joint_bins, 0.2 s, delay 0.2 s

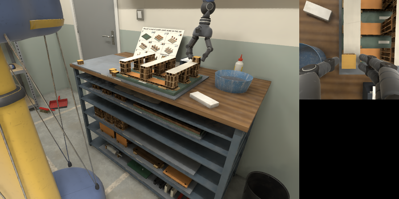R joints 101 79 -120 91 -78 8 38, 561 -731 1031, -16 8 -98, 45 89 0, 56, tips 0 -40 176, 15 38 178, -15 39 178. Torso joints 921. Base. Camera -487 -734 1267, 85 24 -46, 28 -96 1

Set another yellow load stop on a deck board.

132 132 135 151 121 123 122 93 128 128 128 128 128 128 128 128 128 128 128 128 128
